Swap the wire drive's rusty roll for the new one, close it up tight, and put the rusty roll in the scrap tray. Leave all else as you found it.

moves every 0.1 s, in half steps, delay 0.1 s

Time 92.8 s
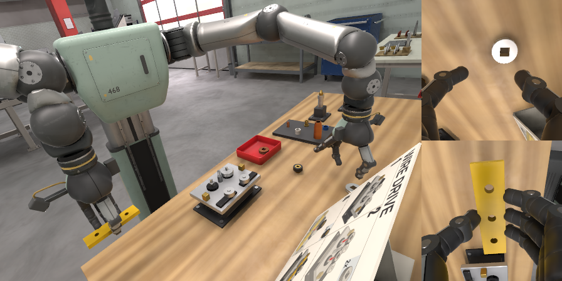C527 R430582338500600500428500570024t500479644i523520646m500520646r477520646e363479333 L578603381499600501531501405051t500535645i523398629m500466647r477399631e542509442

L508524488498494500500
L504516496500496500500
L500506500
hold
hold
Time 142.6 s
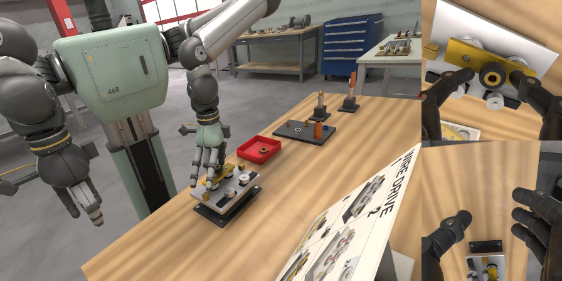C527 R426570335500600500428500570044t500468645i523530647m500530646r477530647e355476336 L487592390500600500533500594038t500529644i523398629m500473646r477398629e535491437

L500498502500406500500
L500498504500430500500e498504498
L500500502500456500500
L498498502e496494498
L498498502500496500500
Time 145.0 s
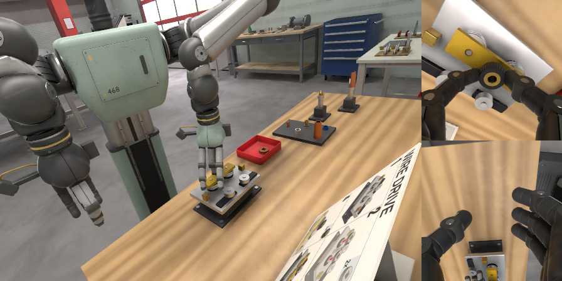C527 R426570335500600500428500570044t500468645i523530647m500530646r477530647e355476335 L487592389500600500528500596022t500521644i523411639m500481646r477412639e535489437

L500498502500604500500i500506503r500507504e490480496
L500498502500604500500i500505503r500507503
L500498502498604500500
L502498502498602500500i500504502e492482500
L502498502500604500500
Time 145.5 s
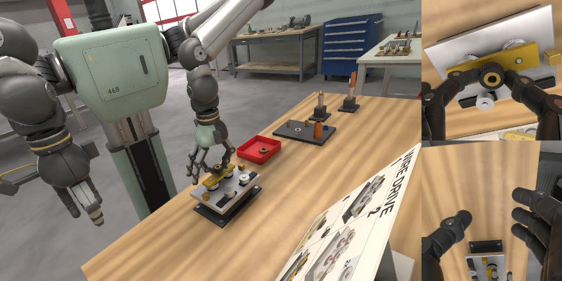C527 R426570335500600500428500570044t500468645i523530647m500530646r477530647e355476335 L487592390500600500595500531022t500521644i523419643m500481646r477422645e533485436

L500498500500606498500
L500498500500606500500
L500498500500604500500e488482496
L500498500500604500500
L500498502498604500500
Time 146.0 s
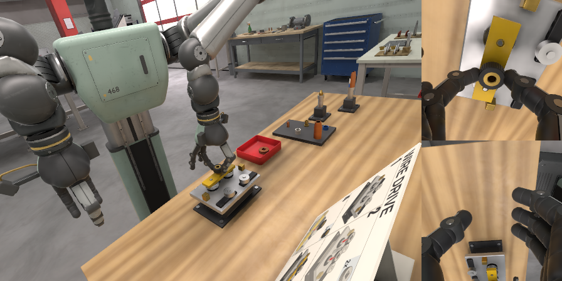C527 R426570335500600500428500570044t500468645i523530647m500530646r477530647e355476335 L487592390499600500578501438022t500521644i523422645m500481646r477423645e531480436

L500498502498604500500e488480498
L500498502500604500500
L500498502500602500500
L500498502500604500500e486482496
L498498502498604500500
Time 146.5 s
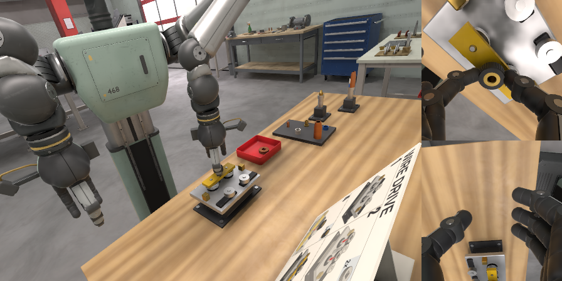C527 R426570335500600500429500570044t500468645i523530647m500530646r477530647e355476335 L487592390500600501493501400022t500521644i523422645m500481646r477423645e527476435

L498498502498604500500e496498498
L498498502500604500500
L500498502500604500500
L500498502500604500500e500500498
L500498502500606500500e508512500
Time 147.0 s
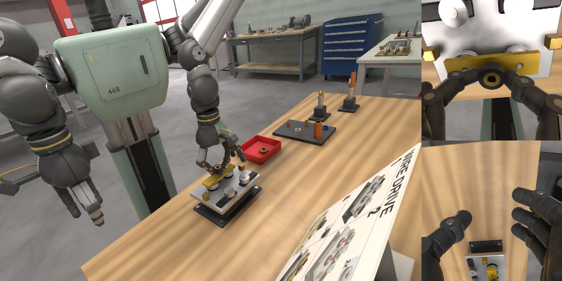C527 R426570335500600500429500570044t500468645i523530647m500530646r477530647e355476335 L487592389500600501413500450022t500521644i523422645m500481646r477423645e525473434

L500498502500606500500
L500498502500604500500
L500498502500604500500
L500498502500592502500
L500498502500572502500
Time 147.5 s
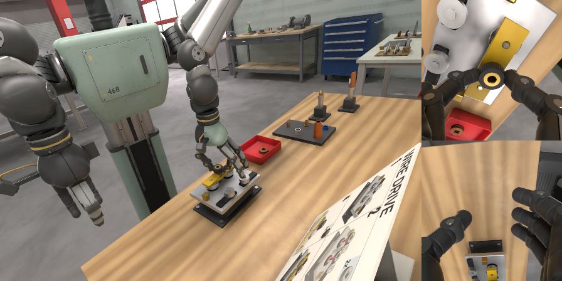C527 R426570335500600500429500570044t500468645i523530647m500530646r477530647e355476335 L487592389501600501410500544022t500521644i523422645m500481646r477423645e524472434

L500498502500546500500e490488498
L500498502498520500500
hold
L500498502500500500500
hold
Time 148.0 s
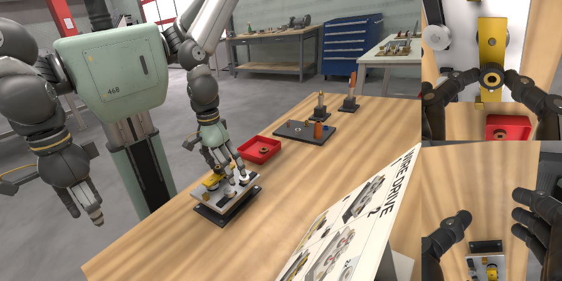C527 R426570335500600500428500570044t500468645i523530647m500530646r477530647e355476336 L487592389500600500432500574022t500521644i523422645m500481646r477423645e522470434

hold
Lt500484494m500525489
Lt500499500m500501500
Lt500501500m500500501
Lm500500499
Lt500500499m500500499
Lt500500499i500498499m500499499r500498499
Lt500504500m500496500
Lt500504500m500496500
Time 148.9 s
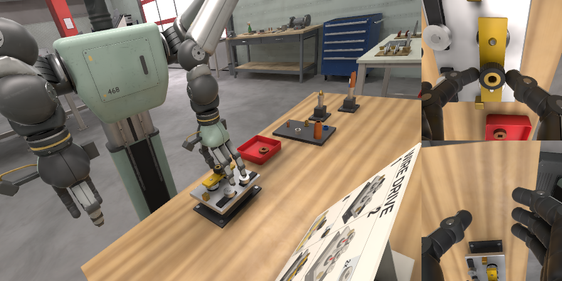C527 R426570335500600500429500570044t500468645i523530647m500530646r477530647e355476336 L487592389500600500432500574028t500524644i523421644m500478646r477422644e522470434

hold
Li500490495m500498500r500490495
L500500504500488500500t500501501i500484491m500498501r500484491
L500500504500468500500
L500498504500442500500t500501501i500489492r500489492
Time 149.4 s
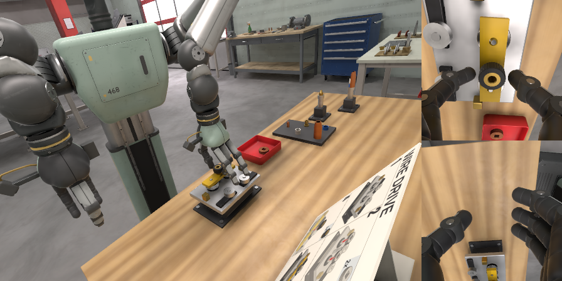C527 R426570335500600500429500570044t500468645i523530647m500530646r477530647e355476336 L487592389500600500427500569037t500528644i523409638m500474646r477410638e523470434

L500498502500416500500i500491493r500491494
L500498502500402500500e514516500
L500500502500398500500r500495496
L500498502498394500500r500498498
L500500504500394500500i500499499
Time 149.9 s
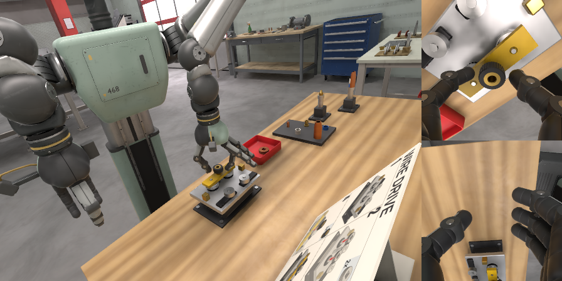C527 R426570335500600500429500570044t500468645i523530647m500530646r477530647e355476335 L487592389500600501400500493038t500529645i523398630m500473647r477398630e526474434

L500498502500396500500e508516500
L500498502500396500500
L498498502500396500500
L500500504500396500500
L500500502500396500500e508516500
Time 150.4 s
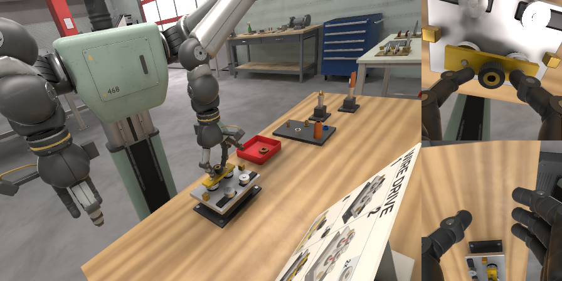C527 R426570335500600500429500570044t500468645i523530647m500530646r477530647e355476335 L487592390499600500450500413038t500529645i523398629m500473647r477398629e530479436

L500498502500396500500
L498498502500394498500
L498500502500396498500
L500498502500398500500e506516500
L500498502500396500500
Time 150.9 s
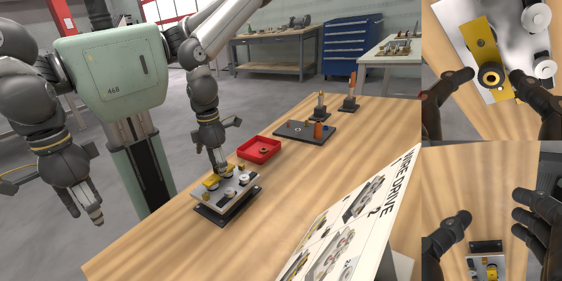C527 R426570335500600500429500570044t500468645i523530647m500530646r477530647e355476335 L487592389500600500544500410038t500529645i523398629m500473647r477398629e532484436

L500498504500394500500
L500500504500396500500e510518502
L500500502500396500500
L500498502500396500500
L500498502500394500500e504512500
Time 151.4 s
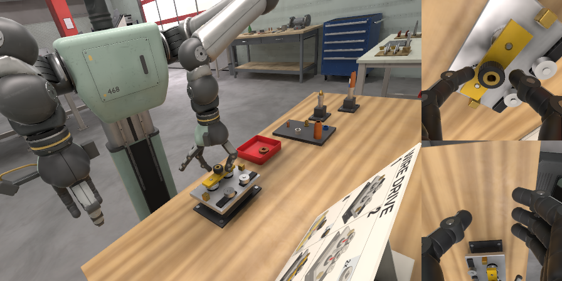C527 R426570335500600500429500570044t500468645i523530647m500530646r477530647e355476335 L487592390500600500599500486038t500529645i523398629m500473647r477398629e534488436

L500498502500394500500
L498500504500396500500
L500500504500398500500e496494498
L500498502500396500500
L498496502500396500500e500500500
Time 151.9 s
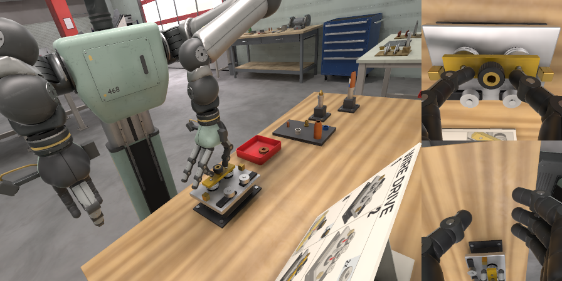C527 R426570335500600500428500570044t500468645i523530647m500530646r477530647e355476335 L487592389500600500567500574038t500529645i523398629m500473647r477398629e535491437

L500500502500394500500
L500500502500396500500
L500500502500408500500
L500498502500428500500e502508500
L500498502498456498500
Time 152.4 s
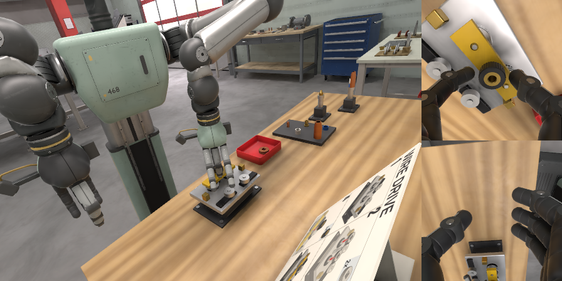C527 R426570335500600500428500570044t500468645i523530647m500530646r477530647e355476336 L487592389500600501482499598038t500529645i523398629m500473647r477398629e536494437

L498498504498480498500
L498498502500496500500
L500498502
hold
Lt500496500m500504500
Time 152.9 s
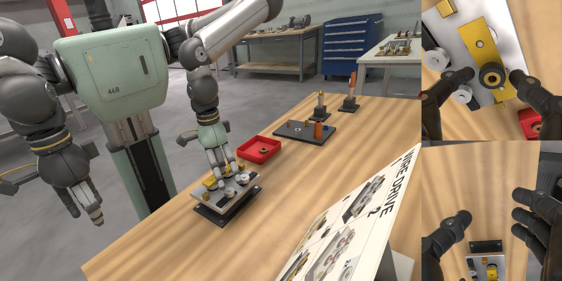C527 R426570335500600500429500570044t500468645i523530647m500530646r477530647e355476336 L487592389500600500468500595038t500529645i523398629m500473647r477398629e536494437

Lt500495500m500505500
Lt500495500m500505500
Lt500495500m500505500
Lt500495500m500505500
Lt500499500m500502500
Lt500488495i500503502m500519492r500503502
Lt500476489i500506505m500536481r500506505
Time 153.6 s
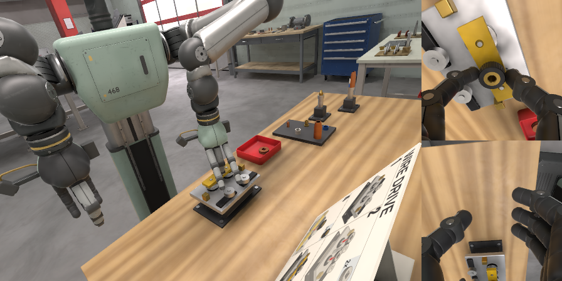C527 R426570335500600500429500570044t500468645i523530647m500530646r477530647e355476336 L487592389500600500469500595027t500523645i523398629m500479647r477398629e536494437

Lt500468483i500506505m500545470r500506505
Li500506505m500544472r500506505
L500498502500510500500t500469484i500506505m500544472r500506505
L500496502500532500500i500507505r500507505
L500496502500558500500i500507504r500507504
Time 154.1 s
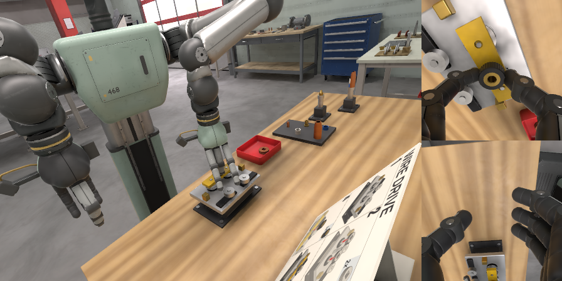C527 R426570335500600500429500570044t500468645i523530647m500530646r477530647e355476336 L487592389500600500475500597022t500521644i523406637m500481646r477407637e536494437

L500498502500584500500i500507504r500507504e496486498
L500496502500600500500i500507504r500507504
L500496502500604500500i500507504r500507504
L500498502500602500500i500507504r500507504e496484500
L500496502500604500500
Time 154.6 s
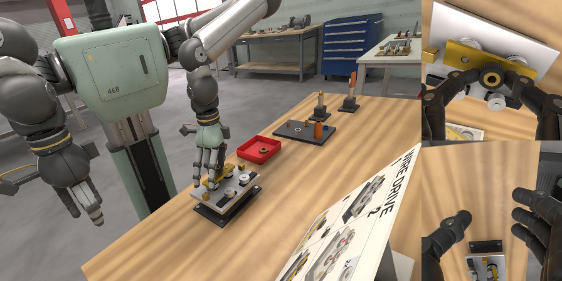C527 R426570335500600500429500570044t500468645i523530647m500530646r477530647e355476335 L487592390500600500554500584022t500521644i523418643m500481646r477418643e535491436

L500496502500606500500
L502498502500604500500e492482498
L502498502500604500500
L500498502500604500500
L500496502500604500500e490480498
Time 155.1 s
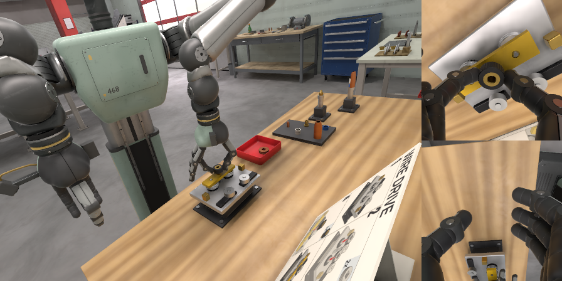C527 R426570335500600500429500570044t500468645i523530647m500530646r477530647e355476335 L487592390500600500600500501022t500521644i523421645m500481646r477421645e534486436

L500498502500604500500
L500498502500602498500
L500498502500604500500e490484496
L500498502500604500500
L500498502498606500500e486480496
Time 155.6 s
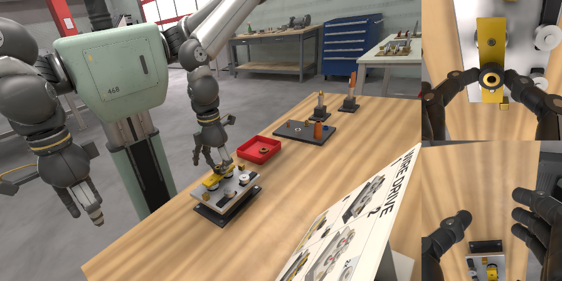C527 R426570335500600500428500570044t500468645i523530647m500530646r477530647e355476335 L487592390499600501557501418022t500521644i523421645m500481646r477421645e531482436

L500498502498604500500
L500498502500604500500
L500498502500604500500
L500498502500606500500e486480496
L500496502498604500500
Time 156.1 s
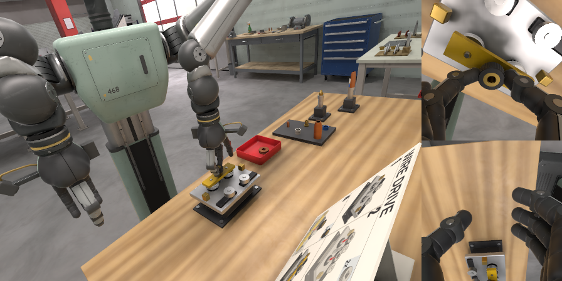C527 R426570335500600500429500570044t500468645i523530647m500530646r477530647e355476335 L487592390500600501464501407022t500521644i523421645m500481646r477421645e528477435

L500496502498602500500
L500498502500606500500
L500498502500604500500e500500498
L500496502500604500500
L500498502500604502500e502502502
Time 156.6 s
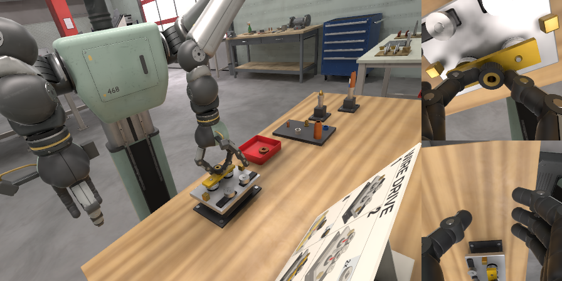C527 R426570335500600500429500570044t500468645i523530647m500530646r477530647e355476335 L487592389500600501403501477022t500521644i523421645m500481646r477421645e526474434

L500498502500606502500e506508502
L500496502498602500500
L500498502498594500500
L500498502500572500500
L500496502500544500500
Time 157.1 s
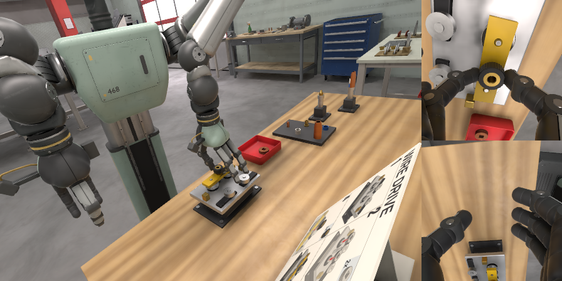C527 R426570335500600500429500570044t500468645i523530647m500530646r477530647e355476335 L487593390500600500423500564022t500521644i523421645m500481646r477421645e525473434

L500498502500520500500
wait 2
Lt500476490m500536481r500501500
Lt500492497m500513495r500501500
Lt500501500m500500501r500499500
Lm500499500r500499500
L500498502
Lt500500499m500500499
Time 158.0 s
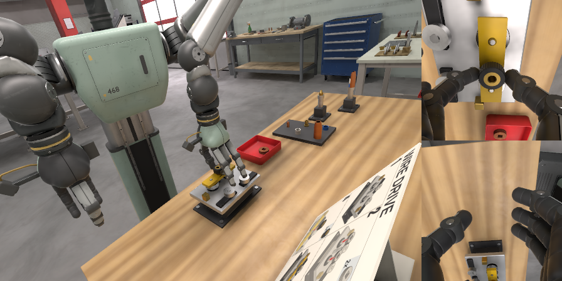C527 R426570335500600500429500570044t500468645i523530647m500530646r477530647e355476335 L487592389501600500432500574027t500523644i523421645m500479646r477421645e524472434

Lt500502500m500498500
Lt500505500i500492496m500495500r500492496
Lt500506500i500486492m500495500r500487492
Lt500504500i500487492r500484489
L500498504500496500500i500489492r500485489
L500498504500478500500i500490492
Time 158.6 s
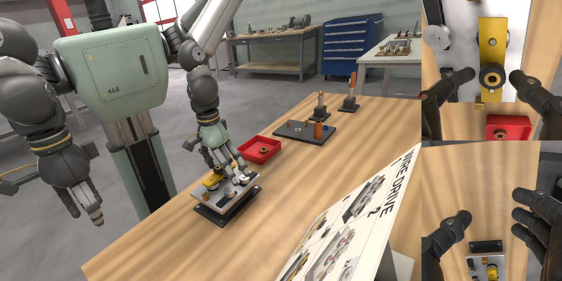C527 R426570335500600500429500570044t500468645i523530647m500530646r477530647e355476335 L487592389501600500432500573038t500529644i523408638m500474646r477407637e524472434

L500500502500454500500i500491493r500493495
L500500502500426500500i500494495
L500498502500406500500e512516502
L500498504500396500500
L498498502498394500500i500497497
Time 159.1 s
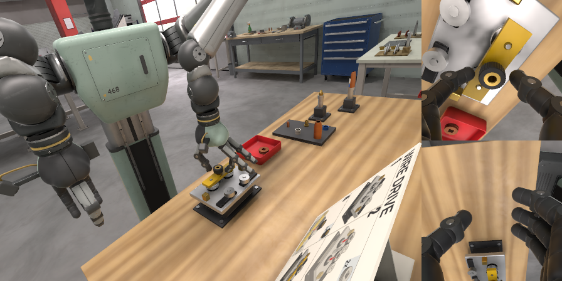C527 R426570335500600500429500570044t500468645i523530647m500530646r477530647e355476335 L487592389500600501402500520038t500529644i523400632m500473646r477398629e527475435

L500500502498392500500e512520502
L500500502500394500500i500496496
L500498502500394500500
L498498502500394500500i500496496
L500498504500394500500i500496496e508516500
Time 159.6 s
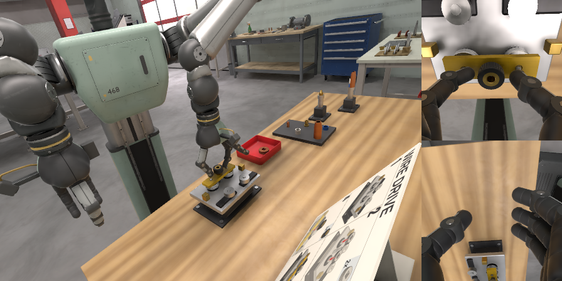C527 R426570335500600500429500570044t500468645i523530647m500530646r477530647e355476336 L487592389500600500430500428038t500529644i523401632m500473646r477398630e530480436

L500500504500394500500
L500500502500394500500
L500500502500394500500
L500498502500394500500e506516500
L500498504500396500500
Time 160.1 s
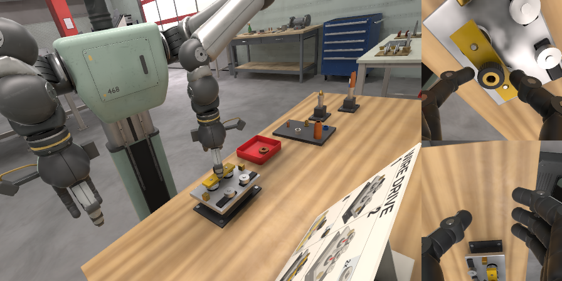C527 R426570335500600500429500570044t500468645i523530647m500530646r477530647e355476335 L487592389500600500523500403038t500529644i523400632m500473646r477398630e533486436

L498498502500416500500
L500498502500438500500
L500500502500468500500
hold
hold
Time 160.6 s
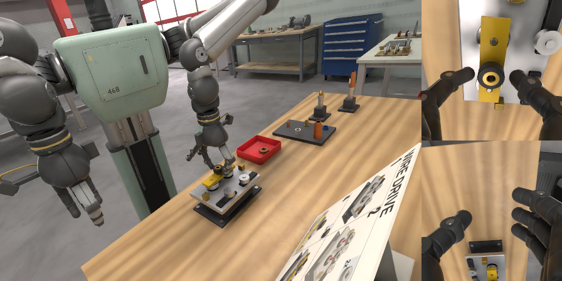C527 R426570335500600500429500570044t500468645i523530647m500530646r477530647e355476336 L487592390500600500573500431038t500529644i523400632m500473646r477398630e535489437

hold
L500498502500500500500t500498500i500497497m500503500
Lt500496500m500504500
Lm500504500
Lt500496500m500504500
Lt500496501m500504501
Lm500499500
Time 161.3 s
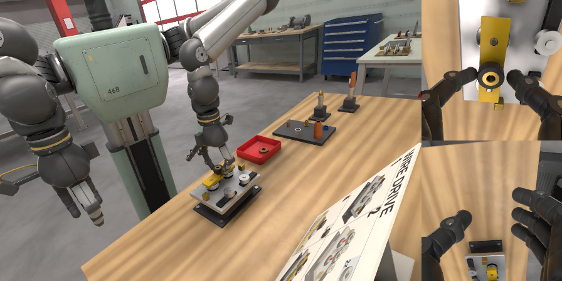C527 R426570335500600500429500570044t500468645i523530647m500530646r477530647e355476335 L487592389500600500573500431031t500526644i523401632m500477646r477398630e535489436

Lt500496501m500499500
Lt500495500
Lt500499499m500502499
Lt500488495i500498498m500520493r500501501
Lt500478490i500501501m500535484r500505504
Lt500472486i500504503m500541477r500507506
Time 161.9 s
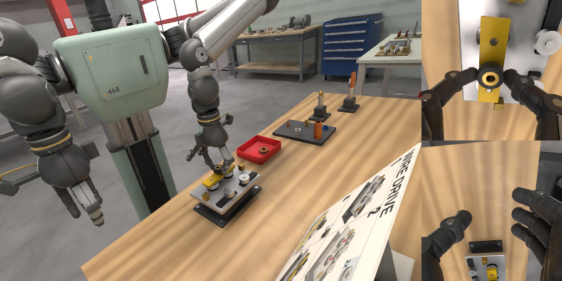C527 R426570335500600500429500570044t500468645i523530647m500530646r477530647e355476335 L487592389500600500572500431024t500521644i523402633m500479646r477398630e535489436

Li500505504m500539478r500506505
Li500506504m500539478r500506505
Li500506504r500507505
Li500505503
Li500506504m500540478
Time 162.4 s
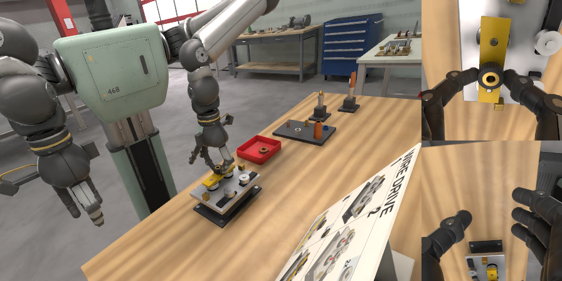C527 R426570335500600500429500570044t500468645i523530647m500530646r477530647e355476336 L487593389499600500572501431023t500520644i523410639m500480646r477409638e535489436

L500496504500508500500i500506503r500504502
L500496504500520500500
L500498502498532498500i500503501r500504502e492486496
L500496502498542498500t500471486i500504502m500541476r500505503
L498496502500550500500t500470485i500505502m500543474r500506503
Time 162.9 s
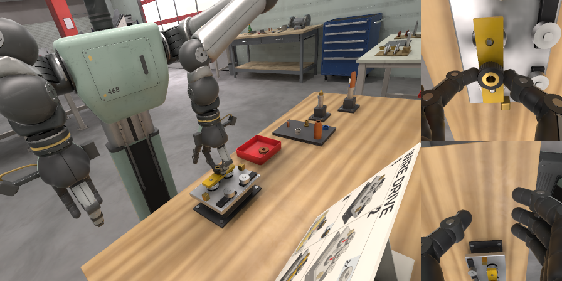C527 R426570335500600500429500570044t500468645i523530647m500530646r477530647e355476336 L487593389500600500559500419022t500520644i523417643m500480646r477414641e534487436

L500498502500552500500t500469484i500505502m500544473
L500498504500556500500
L500496504500560500500t500470484r500503501
L500498504500562500500
L500498504498564500500
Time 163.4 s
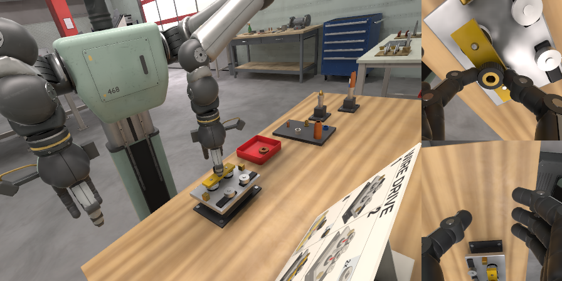C527 R426570335500600500429500570044t500468645i523530647m500530646r477530647e355476335 L487593389500600501510501401022t500520644i523422645m500480646r477421645e533485436

L500496504498564500500e494486500
L500498504500562500500
L500498504500560500500
L500498504500558500500
L502498504500556500500
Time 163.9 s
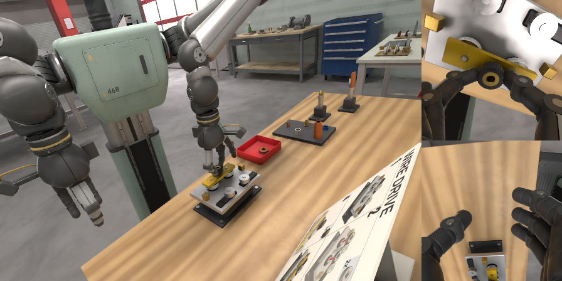C527 R426570335500600500429500570044t500468645i523530647m500530646r477530647e355476335 L487593389500600501454501411022t500520644i523422645m500480646r477422645e531483435

L502498502498550500500e494488500
L502498502498544500500
L502498502500538500500
L502498502500526500500
L502498502500512500500
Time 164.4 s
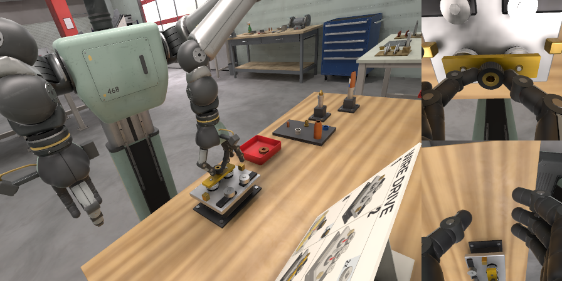C527 R426570335500600500429500570044t500468645i523530647m500530646r477530647e355476335 L487593389500600501421501438022t500520644i523422645m500480646r477422645e530480435

hold
hold
L502498502498506500500
L502498502498512500500
L502496502500516500500
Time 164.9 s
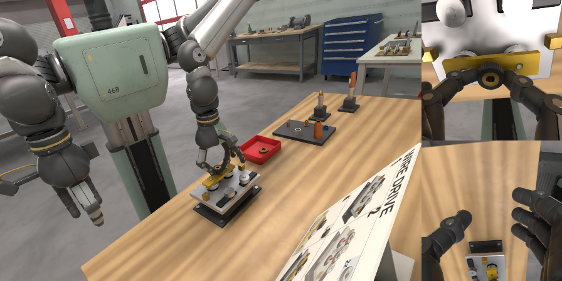C527 R426570335500600500428500570044t500468645i523530647m500530646r477530647e355476335 L487593389500600501417501444022t500520644i523422645m500480646r477422645e530480435

L502496502500520500500
L502498502498522500500
L502496502498520500500
L502496502500518500500
L502498502500514500500
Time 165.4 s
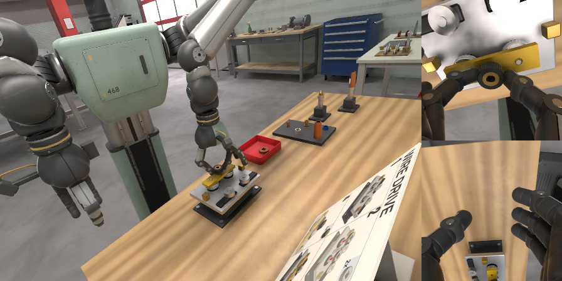C527 R426570335500600500429500570044t500468645i523530647m500530646r477530647e355476335 L487593389500600500408501460022t500520644i523422645m500480646r477422645e529479435

L502496502500508500500
hold
hold
L502496502498506502500
L502496502498514502500
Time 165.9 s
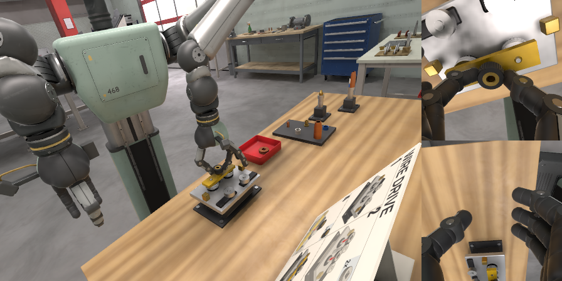C527 R426570335500600500429500570044t500468645i523530647m500530646r477530647e355476335 L487593389500600501406501466022t500520644i523422645m500480646r477422645e529479435

L502496502498518500500
L502496502500520500500
L502498502500524500500e494490498
L502498502500524500500
L502496502500526500500
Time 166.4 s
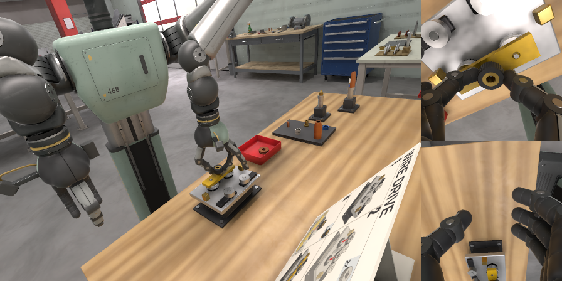C527 R426570335500600500429500570044t500468645i523530647m500530646r477530647e355476335 L487593390500600501401500485022t500520644i523422645m500480646r477422645e528478435

L502496502498526500500
L502498502498524500500
L502496502500522500500
L502496502500520500500
L502498500500516500500
